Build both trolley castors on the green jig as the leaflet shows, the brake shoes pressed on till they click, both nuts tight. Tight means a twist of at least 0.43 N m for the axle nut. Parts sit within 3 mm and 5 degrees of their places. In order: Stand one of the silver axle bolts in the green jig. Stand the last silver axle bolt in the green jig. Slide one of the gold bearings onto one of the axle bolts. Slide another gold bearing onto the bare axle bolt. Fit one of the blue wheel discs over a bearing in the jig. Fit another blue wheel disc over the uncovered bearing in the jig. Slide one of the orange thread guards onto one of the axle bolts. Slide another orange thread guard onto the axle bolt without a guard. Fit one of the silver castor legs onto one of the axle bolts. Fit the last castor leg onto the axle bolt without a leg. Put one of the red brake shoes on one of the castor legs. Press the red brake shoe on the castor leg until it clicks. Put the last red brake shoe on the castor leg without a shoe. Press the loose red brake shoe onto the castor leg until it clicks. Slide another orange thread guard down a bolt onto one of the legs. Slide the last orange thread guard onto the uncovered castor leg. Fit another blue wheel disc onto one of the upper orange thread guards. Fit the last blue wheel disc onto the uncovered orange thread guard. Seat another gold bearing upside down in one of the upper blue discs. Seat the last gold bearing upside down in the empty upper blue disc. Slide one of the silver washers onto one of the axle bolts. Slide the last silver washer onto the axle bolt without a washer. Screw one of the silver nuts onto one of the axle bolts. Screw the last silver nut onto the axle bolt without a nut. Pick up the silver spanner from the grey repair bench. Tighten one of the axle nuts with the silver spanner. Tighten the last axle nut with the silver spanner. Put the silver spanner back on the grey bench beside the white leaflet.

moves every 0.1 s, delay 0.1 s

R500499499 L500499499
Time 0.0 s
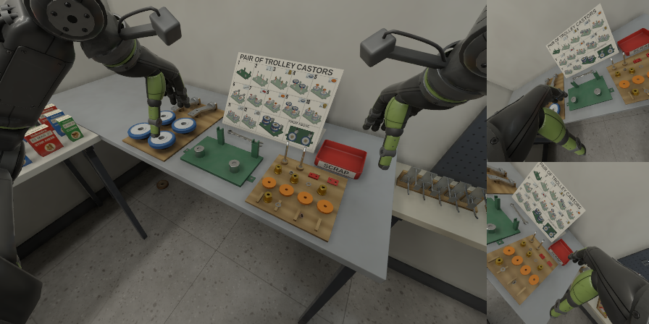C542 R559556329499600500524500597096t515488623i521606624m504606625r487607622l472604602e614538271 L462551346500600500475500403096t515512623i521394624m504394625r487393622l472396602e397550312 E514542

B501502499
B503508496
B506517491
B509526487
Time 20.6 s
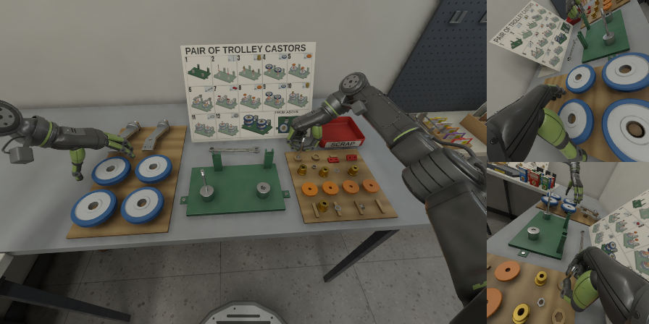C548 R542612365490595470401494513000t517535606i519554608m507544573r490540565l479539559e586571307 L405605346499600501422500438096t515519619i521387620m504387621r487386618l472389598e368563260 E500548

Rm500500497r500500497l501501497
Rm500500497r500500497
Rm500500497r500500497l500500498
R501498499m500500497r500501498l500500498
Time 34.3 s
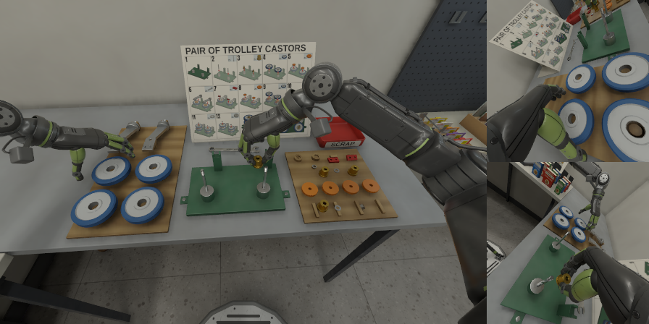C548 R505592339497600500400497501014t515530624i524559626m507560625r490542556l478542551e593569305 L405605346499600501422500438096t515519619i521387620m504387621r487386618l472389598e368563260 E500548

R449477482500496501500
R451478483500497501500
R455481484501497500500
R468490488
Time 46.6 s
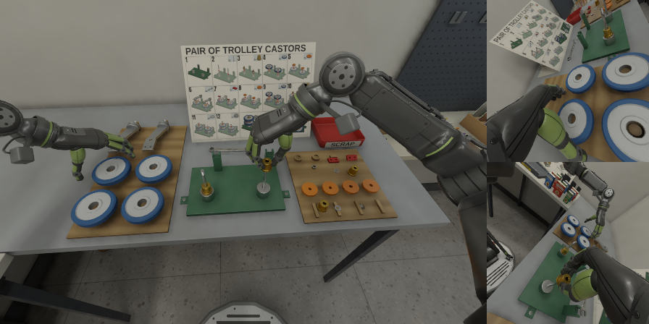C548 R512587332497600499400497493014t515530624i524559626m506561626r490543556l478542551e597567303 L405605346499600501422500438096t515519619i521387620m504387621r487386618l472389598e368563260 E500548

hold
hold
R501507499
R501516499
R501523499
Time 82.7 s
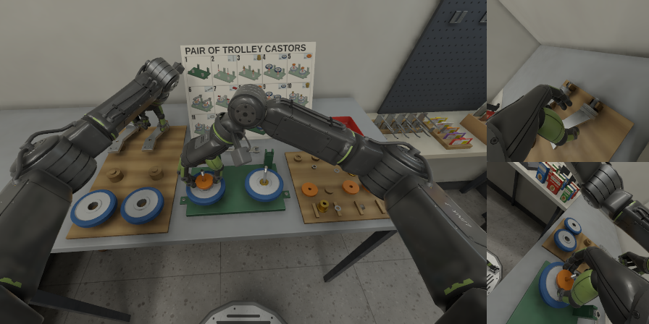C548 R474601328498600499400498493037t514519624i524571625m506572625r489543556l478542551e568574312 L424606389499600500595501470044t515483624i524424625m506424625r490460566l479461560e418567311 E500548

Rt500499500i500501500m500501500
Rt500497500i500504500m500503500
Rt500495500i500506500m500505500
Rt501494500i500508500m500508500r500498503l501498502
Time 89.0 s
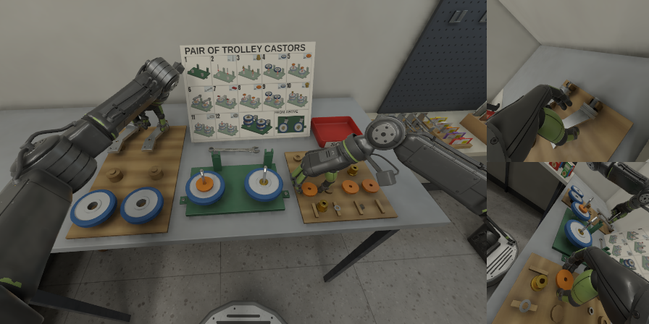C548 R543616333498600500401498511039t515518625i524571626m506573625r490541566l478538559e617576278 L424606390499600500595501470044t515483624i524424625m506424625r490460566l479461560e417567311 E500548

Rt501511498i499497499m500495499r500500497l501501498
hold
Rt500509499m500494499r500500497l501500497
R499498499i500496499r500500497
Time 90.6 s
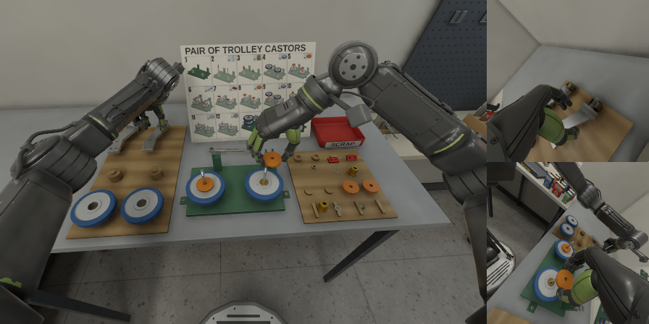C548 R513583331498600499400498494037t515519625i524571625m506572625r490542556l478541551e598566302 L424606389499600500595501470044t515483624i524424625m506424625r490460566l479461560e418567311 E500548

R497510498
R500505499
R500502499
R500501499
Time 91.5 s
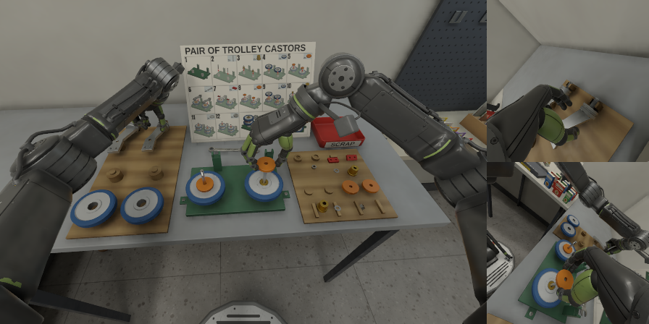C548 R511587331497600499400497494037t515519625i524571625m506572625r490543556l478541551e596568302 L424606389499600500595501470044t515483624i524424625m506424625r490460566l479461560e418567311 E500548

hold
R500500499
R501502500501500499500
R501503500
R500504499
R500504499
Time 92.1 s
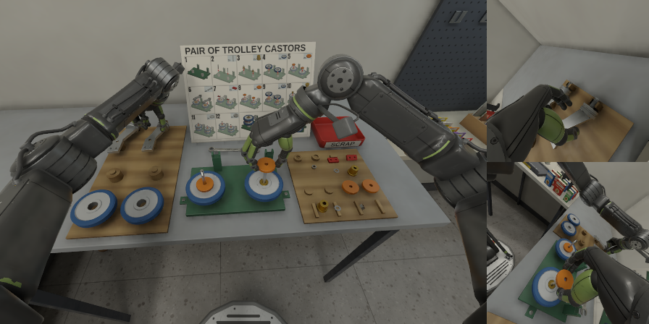C548 R512588332498600500400498494037t515519625i524571625m506572625r490543556l478541551e596569302 L424606389499600500595501470044t515483624i524424625m506424625r490460566l479461560e418567311 E500548

R500504499
hold
hold
hold
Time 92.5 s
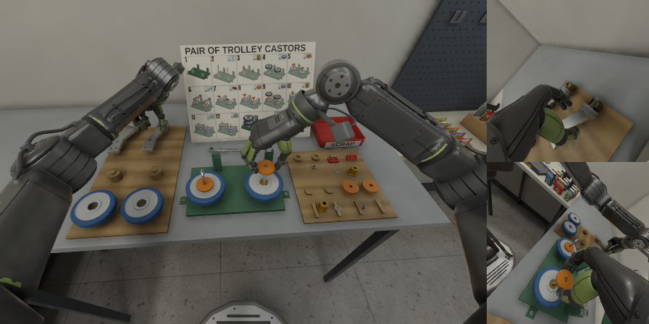C548 R511590331498600500400498494037t515519625i524571625m506572625r490543556l478541551e596570302 L424606389499600500595501470044t515483624i524424625m506424625r490460566l479461560e418567311 E500548

R500508499i499498500l500501500
R500517499
R501523499
R500524499
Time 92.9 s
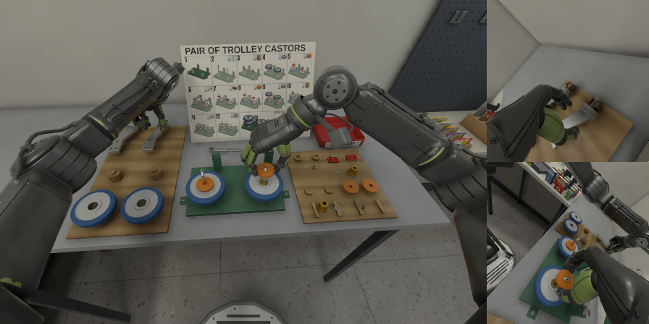C548 R511594332498600500400498494037t515520625i524571625m506572625r490543556l478542551e596571301 L424606389499600500595501470044t515483624i524424625m506424625r490460566l479461560e418567311 E500548

R500520498
R500514498t499507499m500496499
R500507499t500502500i500499500m500499500
Rt500499500i500501500m500501500
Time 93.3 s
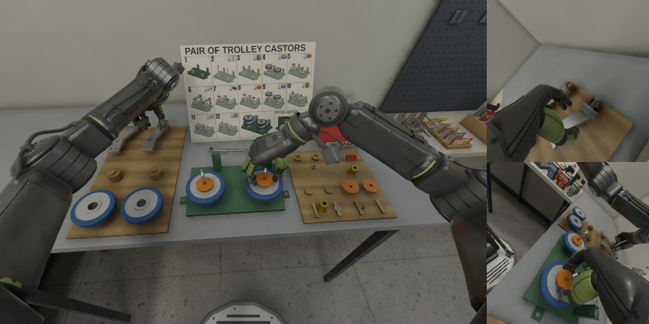C548 R511603331498600500400498494037t515520625i523571625m506572625r490543556l478542551e597576299 L424606389499600500595501470044t515483624i524424625m506424625r490460566l479461560e418567311 E500548

Rt500497500i500504500m500503500
Rt500495500i500506500m500505500
Rt500492500i500510500m500508500r500499502l501498502
Rt500492500i500509500m500508500r500498506l500499503
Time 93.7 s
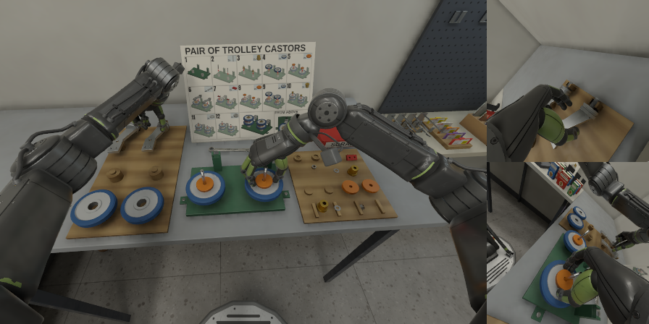C548 R511603331498600500400498494043t515517625i524575625m506575625r490543556l478542551e597576299 L424606390499600500595501470044t515483624i524424625m506424625r490460566l479461560e418567311 E500548

Ri500507500m500506500r500500505l501498505
Rt500496500m500504500r500499503
Ri500499500r500500502l500500502
Rt500503500i500499500m500499500r500499504l500500504
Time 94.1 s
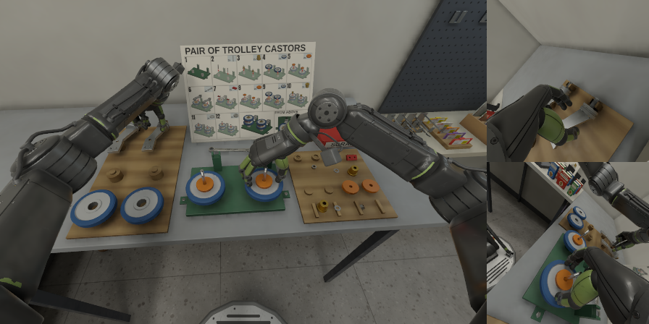C548 R511603331498600500400498494058t515510625i524584625m506583625r490541562l479540556e597576299 L424606389499600500595501470044t515483624i524424625m506424625r490460566l479461560e418567311 E500548

Rt500509500i500497500m500496500r500500502l501500502
Rt500512499i500496500m500495499r500500497l501500498
R500498499r500500497l501500497
R500490499i500496500m500497500r500500497
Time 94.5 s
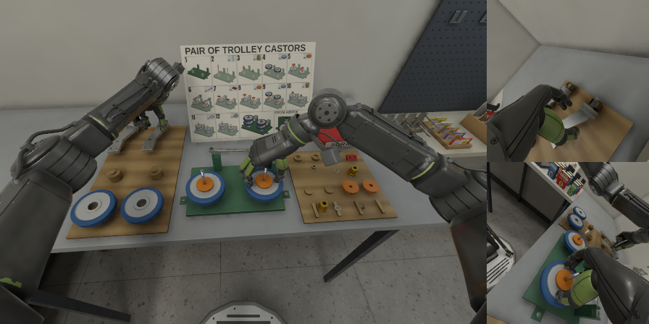C548 R511603331498600500400498494050t515516624i524581625m506580625r490541563l479540558e597576299 L424606389499600500595501470044t515483624i524424625m506424625r490460566l479461560e418567311 E500548

R500480499t500493501i500501500m500502501r500500504l500499503
R500472499m500502501
R500468499l500500503
R500471499t500498500
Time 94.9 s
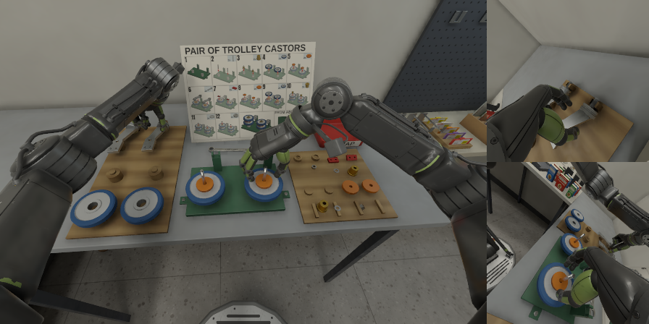C548 R511596331498600500400498494051t515515625i524580625m506580625r490540565l479539558e597573300 L424606389499600500595501470044t515483624i524424625m506424625r490460566l479461560e418567311 E500548

R500478499
R500488499
R500495499
hold
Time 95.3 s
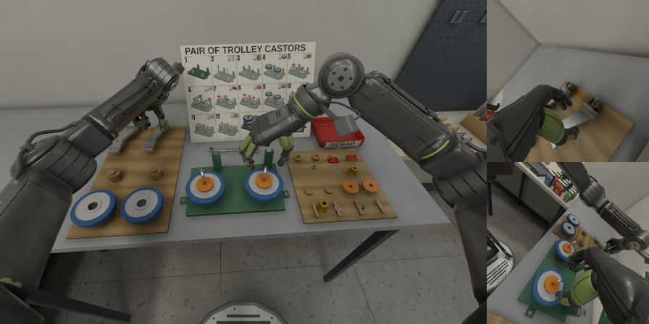C548 R511587332498600500400498494053t515513625i524581625m506581625r490541566l479539560e596569302 L424606389499600500595501470044t515483624i524424625m506424625r490460566l479461560e418567311 E500548

hold
hold
hold
R501500499
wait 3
Rt500499500i500501500
Rt500494500i498507501m499489495
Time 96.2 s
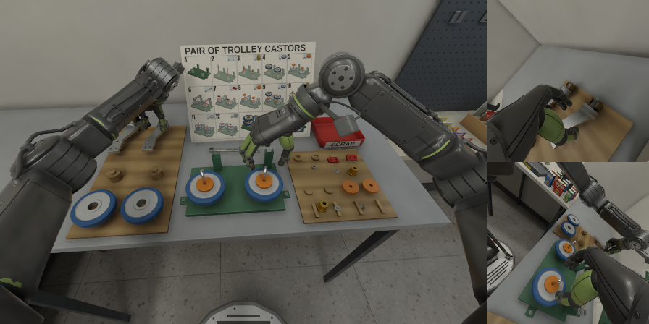C548 R512587331498600500400498494053t515513625i524581625m506581625r490541566l479539560e596569302 L424606389499600500595501470044t515483624i524424625m506424625r490460566l479461560e418567311 E500548

Rt500488501i495515501m499474481
Rt500481500i495521499m500467463
Rt500483498i494513498m501477461
Rt500488497i496507498
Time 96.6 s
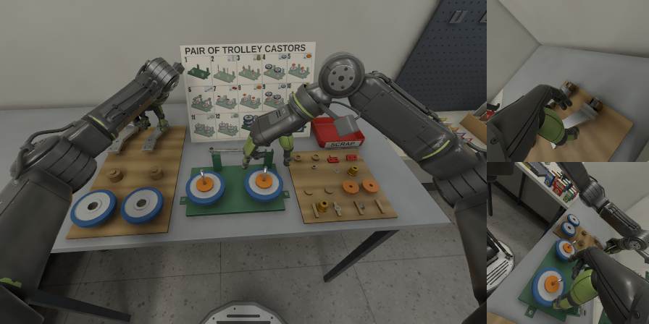C548 R512587331498600500400498494063t515496625i519601626m505548595r490541566l479539560e596569302 L424606389499600500595501470044t515483624i524424625m506424625r490460566l479461560e418567311 E500548

Ri498504498
Ri499502499m500499494
Rm500500495
hold
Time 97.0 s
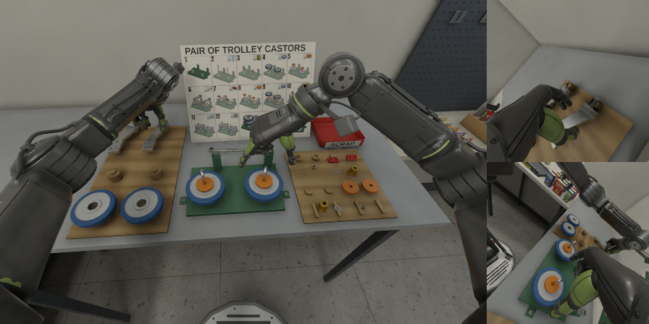C548 R512587331498600500400498494071t515488623i515605624m506543576r490541566l479539560e596569302 L424606389499600500595501470044t515483624i524424625m506424625r490460566l479461560e418567311 E500548

hold
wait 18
R504491500 L500505499500499500500
R511484503t500511502i500490502 L500511499500498500500
R526492511501499500500t500517500i500482497e513493493 L500513499
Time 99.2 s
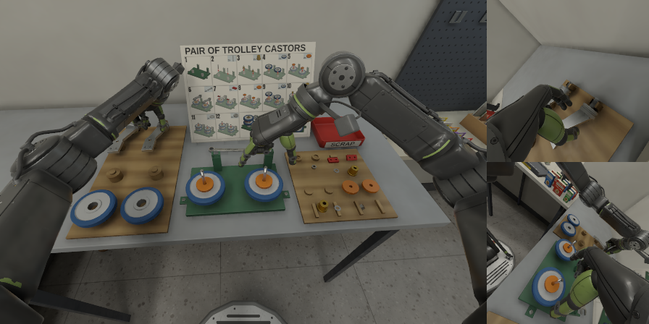C548 R512586332498600500400498494072t515487623i515605624m506543574r490541566l479539560e596568302 L424607390499600500596501471044t515483624i524424625m506424625r490460566l479461560e418567311 E500548

R540505518t500516497 L500511499t500495500i500505500m500505500
R550515522501500500500t500512491i500486485 L501506499
R552520523502500500500t501512484i501488486 Lt500495500i500505500m500505500
R553523523502499500500t501510487i501490490 Lt500496500i500505500m500505500
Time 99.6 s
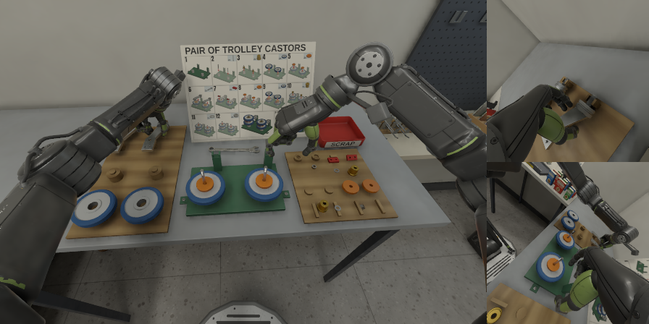C548 R528587339498600501400498493041t515507620i515584618m506543574r490541566l479539560e603567297 L424612390499600500596501472037t515479624i524428625m506428625r490460566l479461560e419570311 E500548

R552523523t500505492i501497496 Lt500496500i500505500m500505500
R551523524501500500500t500503497i500498499 Lt500496500i500505500m500505500
R551523524502500500500t500501499 Lt500496500i500505500m500505500
R552522523t500503499i500496499m500500499r500500499l500500499e502500498 Lt500501500i500506500m500499500
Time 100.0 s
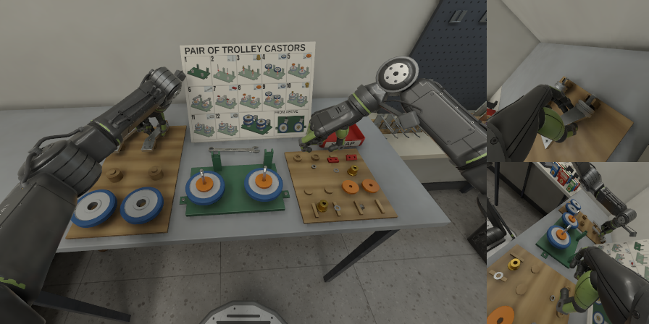C548 R550597350497600503400498492027t516517607i516575607m506543574r490541566l479539560e609570291 L424612390499600500596501472027t515475624i524433626m506433625r490460566l479461560e418570311 E500548

R552522523502499499500t500501500i500500501m500500501r500499500l500499500e498497503 Lt501491498i499504498m500504498r500500499l500500499
R550521522t501501500i500501500m500500501l500500501e494497507 Lt502480494i499508497m500509496r500500497l500500497
R545520521r500500501l500500501 Lt503472490i498512495m499512495l501500497
R534515515501499499500t500501500 Lt503474491r500500497
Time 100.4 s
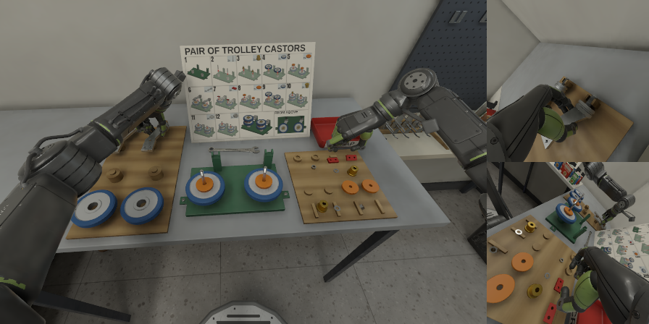C548 R573608360497600505400498491024t516519606i516574608m506543575r490540566l479539560e608570291 L424612390499600500596501472023t515473624i524435625m506435625r490460565l478461559e418570311 E500548

R521508510 Li498513496m499512495r500500497l501499498
R509503504501500499500 Ll501500498
Lr500500497l500500498
R499498499 Ll500500498
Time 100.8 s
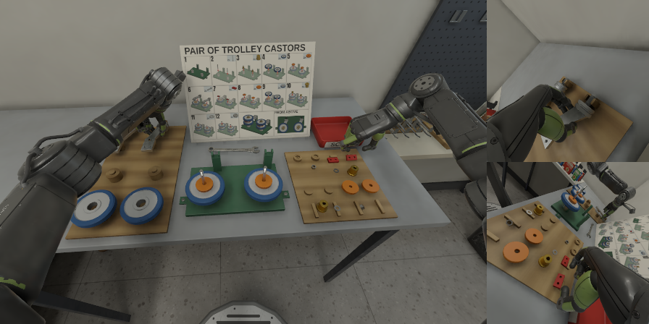C548 R584613365497600506400498491024t516520606i516574607m506543575r490540566l478539560e605569295 L424612389499600500596501472022t515472624i523435625m506435625r490460561l479460555e418570311 E500548

R499498499 Lr500499497l500500498
hold
Lr500499498l500499498
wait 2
Lr500499499l500499499
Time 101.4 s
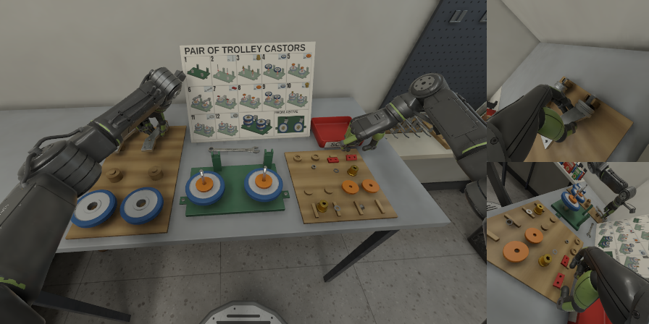C548 R584613365498600506400498491024t516520606i516574607m506543575r490540566l478539560e605569295 L424612389499600500596501472022t515472624i523435625m506435625r490459557l478459552e418570311 E500548

R498498499
hold
Lr499499499
R499498499
hold
L499494499
L499487499
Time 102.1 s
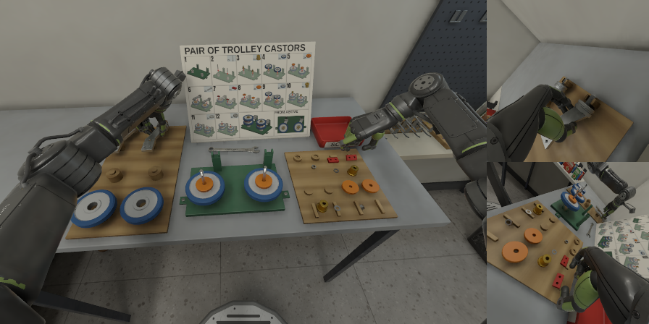C548 R584613365498600506400498491024t516520606i516574607m506543575r490540566l478539560e605569295 L424612389499600500596501472022t515472624i523435625m506435625r490457556l478458551e418570311 E500548

L506481495
L519481488e501493502
L533481481
L544482475
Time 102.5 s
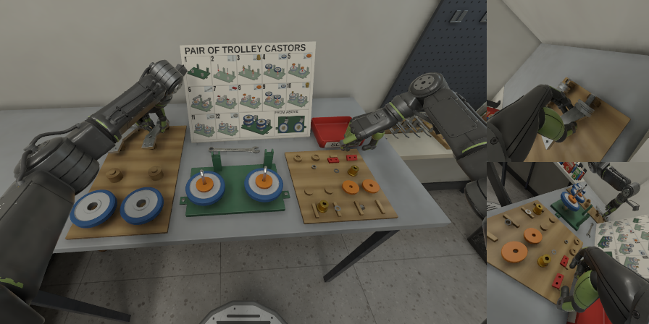C548 R584612365498600506400498491024t516520606i516574607m506543575r490540566l478539560e605569295 L428606387499600500596501472022t515472624i523435625m506435625r490457556l478458551e418568311 E500548

L552484472499501499500e510484506
L553485472e510465509
L550484471e513456509
L551485470e520458509
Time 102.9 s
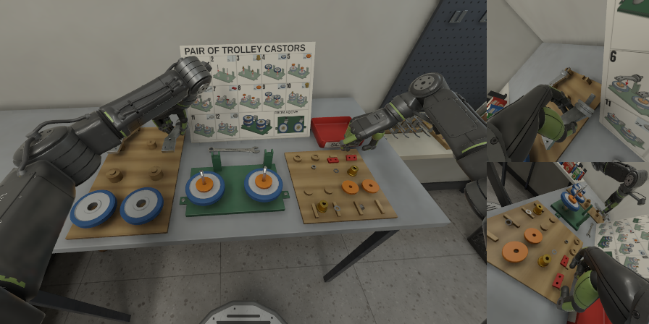C548 R584613365498600506400498491024t516520606i516574607m506543575r490540566l478539560e605569295 L449600377499600501596501471022t515472624i523435625m506435625r490457556l478458551e421561313 E500548

Re498499502 L552484470e528462507
L553484470e534466505
L553485470e539469503
L553483471e541472500
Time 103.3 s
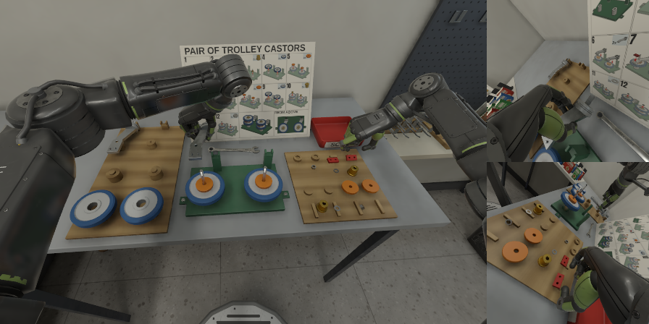C548 R584613365498600506400498491024t516520606i516574607m506543575r490540566l478539560e605569295 L471594364499600501596501471022t515472624i523435625m506435625r490457556l478458551e431545316 E500548

L553483471499501499500e544476498
L553484471e547479495
L552484471e548479491
L549485472500500500500e547483488
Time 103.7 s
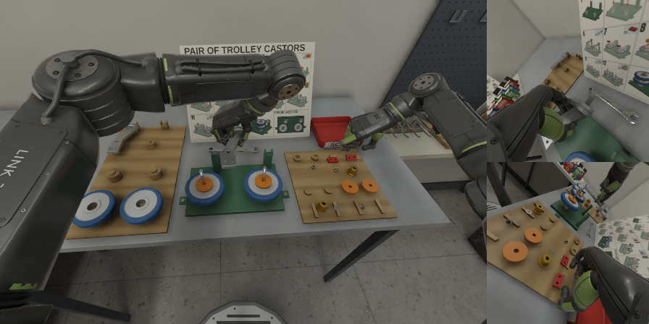C548 R584613365498600506400498491024t516520606i516574607m506543575r490540566l478539560e604569295 L494588352499600500595501470022t515472624i523435625m506435625r490457556l478458551e449534315 E500548

L541489476e541489488
L528497483
L514502491
L504503496
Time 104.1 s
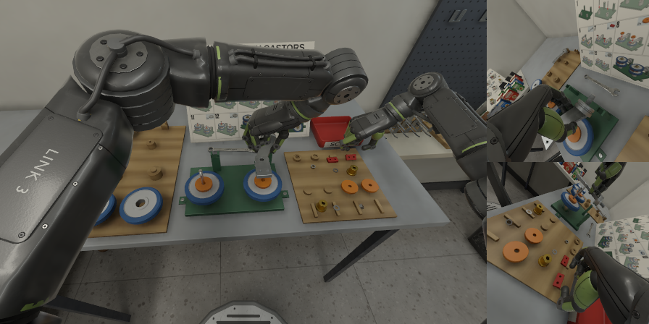C548 R583613366498600506400498491024t516520606i516574607m506543575r490540566l478539560e604569295 L512585343499600500595501470022t515472624i523435625m506435625r490457556l478458551e465529311 E500548

L499501499
L499500499
L499500498
Lt501475491m500511496
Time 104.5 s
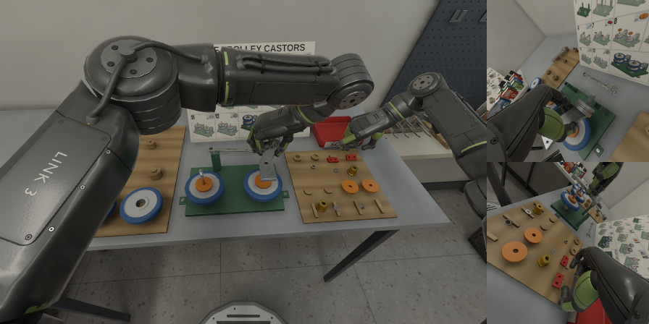C548 R583612365498600506400498491024t516520606i516574607m506543575r490540566l478539560e604569295 L514586342499600500595501470022t515472624i523435625m506435625r490457556l478458551e467530311 E500548

hold
hold
L499498500499501500500
L499499500498501501500
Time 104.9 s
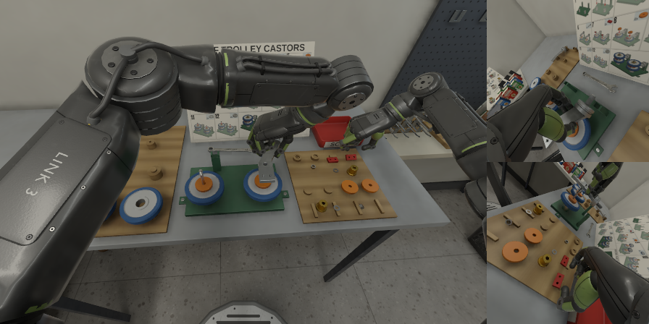C548 R583613365498600506400498491024t516520606i516574607m506543575r490540566l478539560e604569295 L514587342499600500595501470022t514472624i523435625m506435625r490457556l478458551e467530311 E500548

L499500500497501501500
L499500500497501501500
L498500500
L498502499
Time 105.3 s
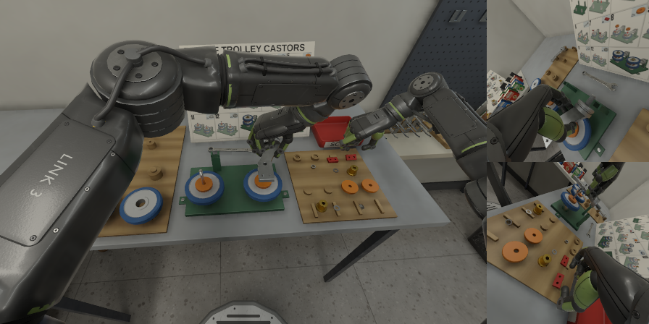C548 R583613365498600506400498491024t516520606i516574607m506543575r490540566l478539560e604569295 L514587342498600496595501468022t514472624i524435625m506435625r490457556l478458551e468531311 E500548

L498503499
L499503499
hold
hold
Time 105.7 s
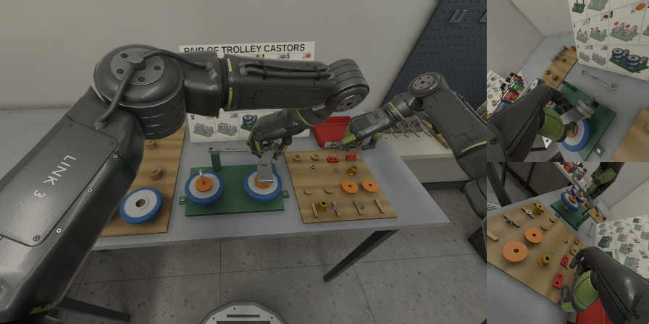C548 R583613365498600506400498491024t516520606i516574607m506543575r490540566l478539560e604569295 L514589342497600496595501468022t514472624i524435625m506435625r490457556l478458551e468532311 E500548

Lt503475492i498514496m500513495
hold
hold
hold
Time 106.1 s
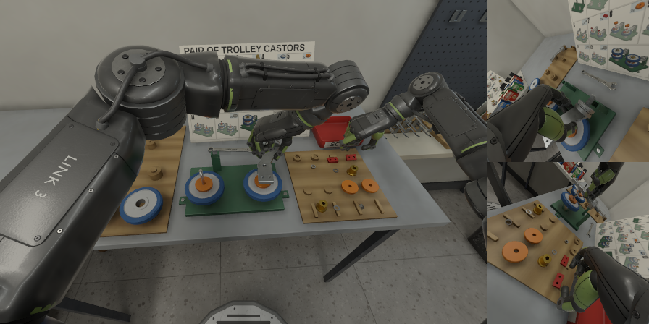C548 R583613365498600506400498491024t516520606i516574607m506543575r490540566l478539560e604569295 L514589342497600496595501468022t514472624i523436625m507435625r490457556l478458551e468533311 E500548

L499505499
L498513499e501514503
L498519499
L498520499t504474491e500519503
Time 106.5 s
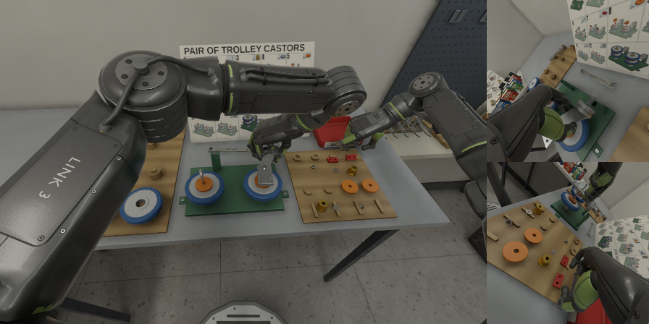C548 R583612366498600506400498491024t516520606i516574607m506543575r490540566l478539560e604569295 L514593343497600496595501468022t514473624i523436625m507435625r490457556l478458551e468535312 E500548

L499516498e500517502
L499511498t503480494i499510497m499509497e501513501
L500505499t500493498i500504499m500503499e502508500
Lt499501500i500499500m500498500
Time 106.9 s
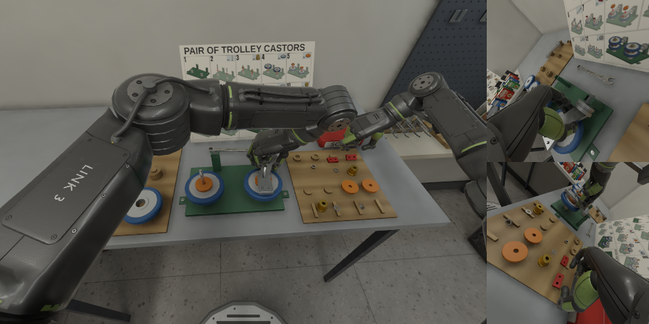C548 R583612365498600506400498491024t516520606i516574607m506543575r490540566l478539560e604569295 L513600343497600496595501468022t516473624i523436625m507436625r490457556l478458551e467542313 E500548

Lt499503500i500497500m500496500
Lt499505500i500495500m500495500
Lt500510500i500489500m500490500r500501504l500501504
Lt500507500i500491500l500501503
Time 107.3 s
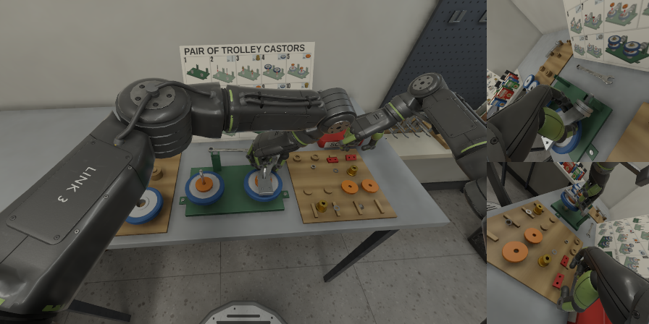C548 R583613366498600506400498491024t516520606i516574607m506543575r490540566l478539560e604569295 L514601343497600496595501468030t515476624i524432626m507431625r490457556l478458551e468543313 E500548

L498498498i500495500m499495500r500502507l501502506
Lr500500504l501501504
Lr500500503l500500504
Lr500500502l500500503
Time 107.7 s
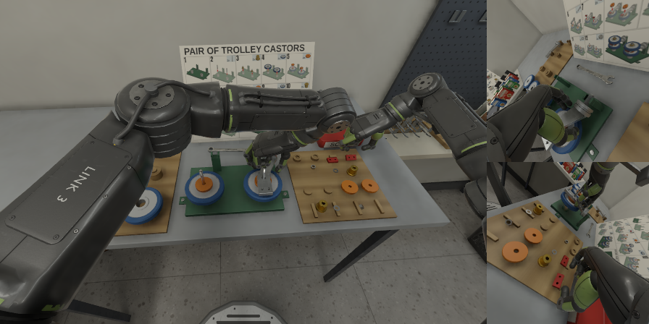C548 R583613366498600506400498491024t516520606i516574607m506543575r490540566l478539560e604569295 L513601343497600496595501468045t515483624i524423626m506424625r490459563l479461557e467543313 E500548

Lt500499500r500500502l500500503
Lr500500502l501501503
Ll501501503
Lr500501501
